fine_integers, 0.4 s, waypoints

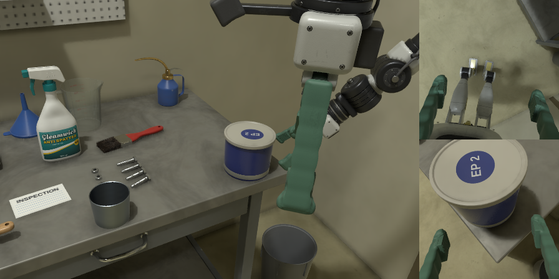R 383 -619 68, 67 13 -73, 19 -98 0, 124. L 350 -55 399, 0 0 -100, 0 -100 0, 124. Camera 364 306 627, 20 -84 -51, -96 -26 4
38270,-61851,6766,-28432,-2740,-11196,12400,35006,-5496,39855,-31412,7,-10,12400

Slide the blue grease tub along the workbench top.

43770,-60765,3677,-28442,-2735,-11180,12400,35055,-5519,39838,-31410,9,1,12400
